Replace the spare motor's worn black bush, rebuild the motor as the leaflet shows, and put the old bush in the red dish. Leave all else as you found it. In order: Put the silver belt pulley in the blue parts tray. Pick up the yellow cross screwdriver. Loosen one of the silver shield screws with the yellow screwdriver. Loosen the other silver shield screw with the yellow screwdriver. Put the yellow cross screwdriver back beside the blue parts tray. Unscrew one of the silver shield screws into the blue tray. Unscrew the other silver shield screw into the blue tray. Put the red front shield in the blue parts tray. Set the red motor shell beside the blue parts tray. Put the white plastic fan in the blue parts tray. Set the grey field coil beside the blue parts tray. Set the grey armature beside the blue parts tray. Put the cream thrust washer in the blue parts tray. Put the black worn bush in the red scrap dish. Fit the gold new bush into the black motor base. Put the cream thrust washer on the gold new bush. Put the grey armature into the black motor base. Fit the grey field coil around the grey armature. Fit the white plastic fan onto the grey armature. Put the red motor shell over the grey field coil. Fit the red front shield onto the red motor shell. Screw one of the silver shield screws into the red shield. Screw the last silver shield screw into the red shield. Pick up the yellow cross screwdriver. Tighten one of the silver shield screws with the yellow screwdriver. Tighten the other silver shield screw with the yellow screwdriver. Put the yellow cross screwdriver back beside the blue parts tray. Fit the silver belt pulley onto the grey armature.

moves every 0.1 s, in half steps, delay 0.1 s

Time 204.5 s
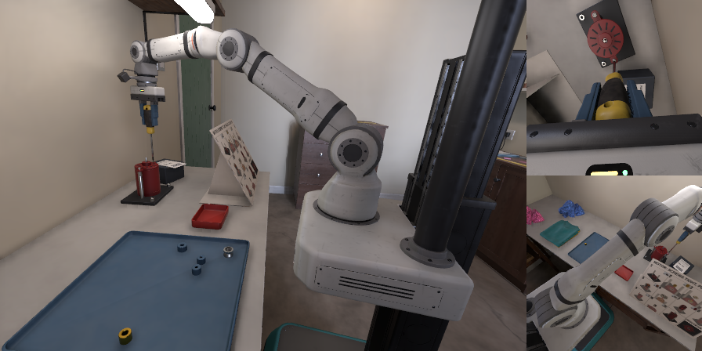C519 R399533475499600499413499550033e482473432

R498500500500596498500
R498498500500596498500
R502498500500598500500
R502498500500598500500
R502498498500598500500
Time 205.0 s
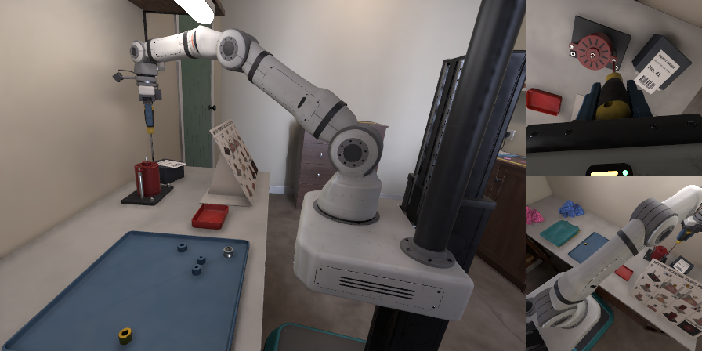C519 R399533474499600500481500598033e482473432

R500500498500596500500
R502500500500596500500
R502498500500596500500
R500498500500598500500
R500500500500598500500
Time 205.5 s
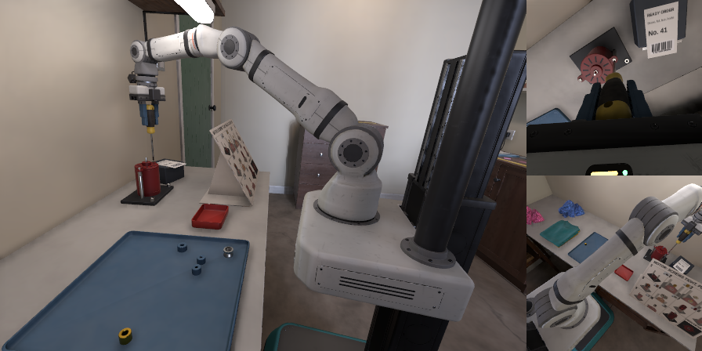C519 R399533473500600501561500579033e482473432

R500498500500598500500
R500498500500596500500
R500500500500596500500
R502500502498596500500
R502498502498598500500
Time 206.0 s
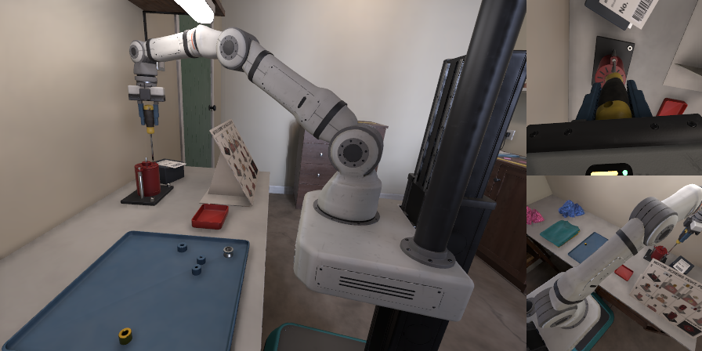C519 R399533473501600500600499506033e482473432

R500498500500598500500
R498500500500598498500
R502500498500596500500
R502500500500596500500
R502496500500596500500
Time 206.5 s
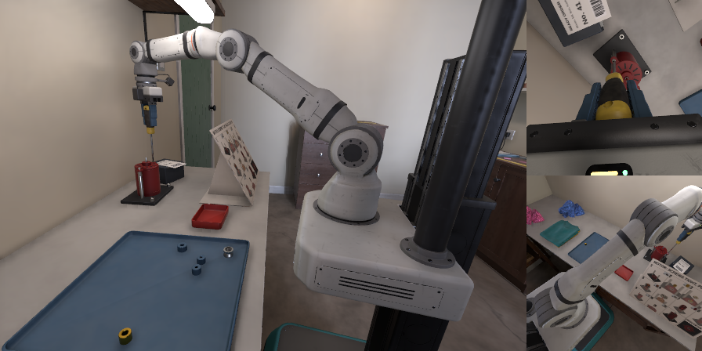C519 R398533473501600499570499429033e482473432

R500498500500592500500
R500500502500560500500
R500498500500524500500
hold
hold
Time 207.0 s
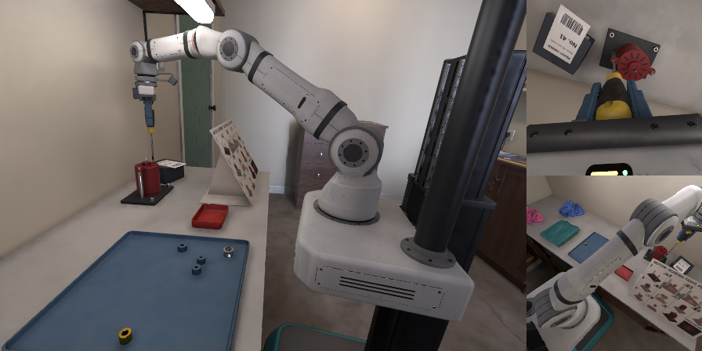C519 R398533474501600499533499406033e481474432

R502498500500500500500
R502498500
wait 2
R500500500
R500502500
R500504500
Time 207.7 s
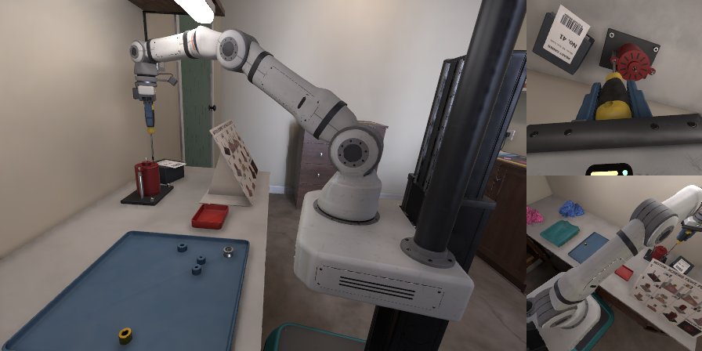C519 R398533474501600499533499406033e481474432

R500506500
R500506500
R502506500
R502506500
hold
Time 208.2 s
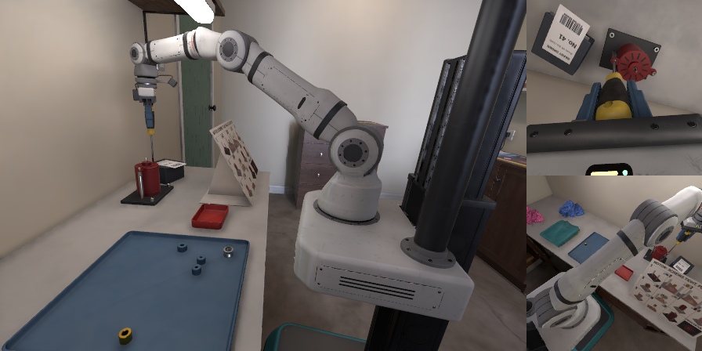C519 R398534474500600499533499406033e482474432

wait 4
R500506500
R500508500
hold
hold
R498510500500488498500
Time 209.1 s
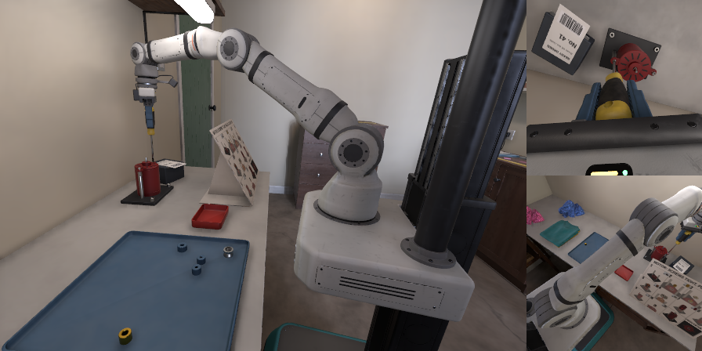C519 R398534474500600499533499406033e481474432

R498510500500464498500
R502510500500446500500
R500510500500438500500
R502510500500438500500
R498510500500438498500
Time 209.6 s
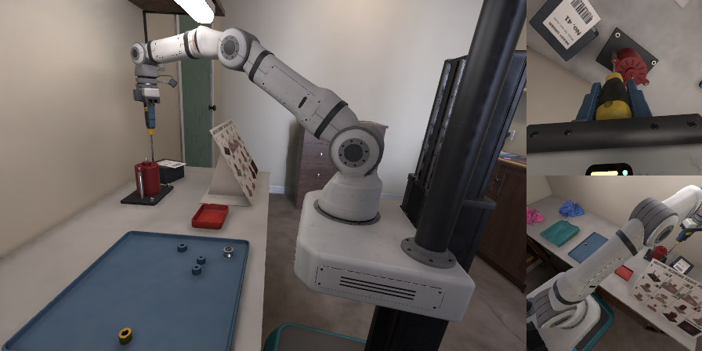C519 R398534473500600500569500428033e481474432

R498510500500438498500
R498510500500436498500
R502510500500436500500
R502510500500438500500
R498510500500438498500
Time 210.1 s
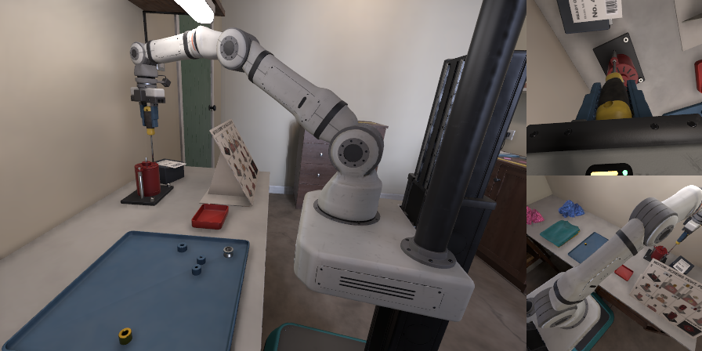C519 R399534473500600500597501474033e482473432

R500510500500438498500
R502510500500438500500
R502510500500438500500
R500510500500436498500
R500510500500436498500
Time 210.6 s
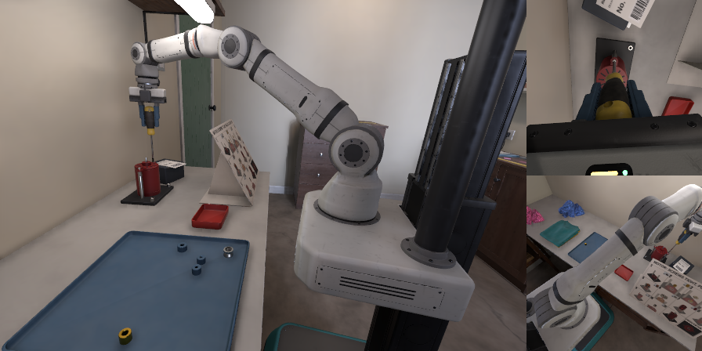C519 R399534473500600501596500528033e482473432

R500512500500438498500
R500510500500438498500
R500510500500438498500
R500512500500436498500
R500510500500438498500
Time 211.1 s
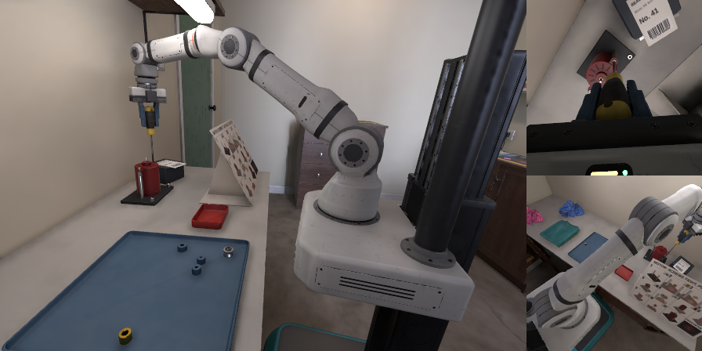C519 R399534473499600501568500573033e482473432

R500510500500438498500
R500512500500438498500
R500510500500436498500
R500510500500436498500
R502512500500438500500
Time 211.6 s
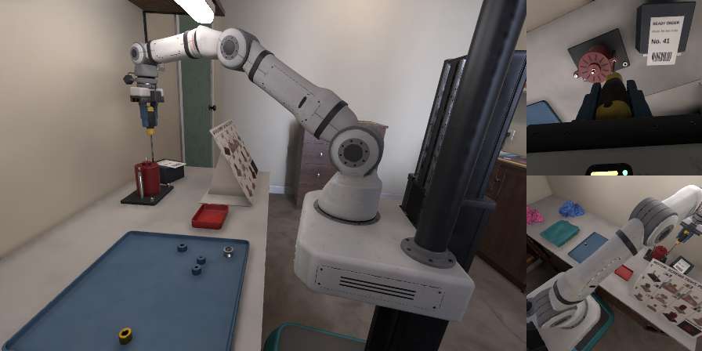C519 R399534474499600501520499598033e482473432

R502510500500438500500
R500510500500438498500
R500510500500436498500
R500512500500438498500
R498512500500438498500
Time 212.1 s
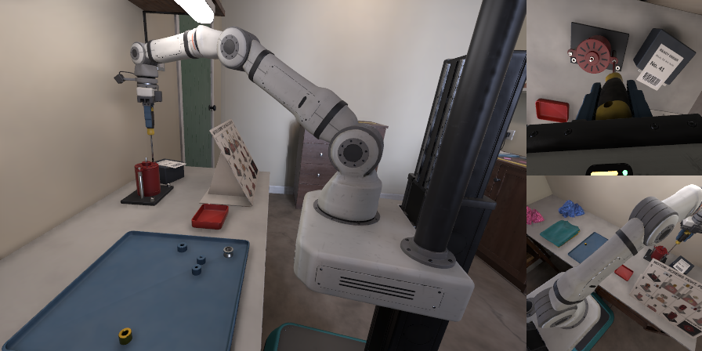C519 R399534474498600501467499594033e482473432

R500510500500438498500
R498510500500436498500
R502510502498436500500
R503510504498438500500
R502510500500438500500
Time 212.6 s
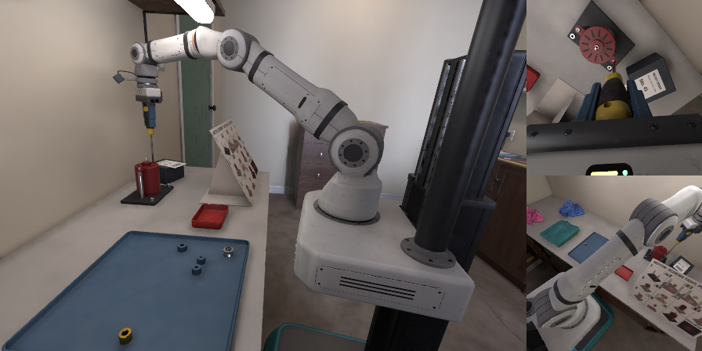C519 R399534475498600499423499563033e482473432

R498510498502438498500
R498510498502436498500
R498510500500438498500
R500510502498438500500
R502510500500438500500
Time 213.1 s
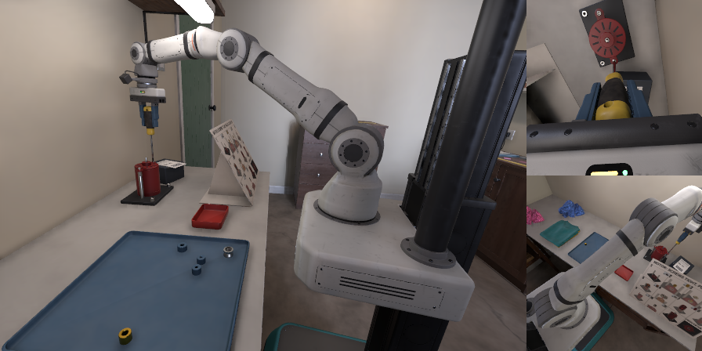C519 R398534475499600499401499515033e481474432

R500510500500436500500
R500510500500436500500
R498510500500438498500
R500506500500454500500
R502498500
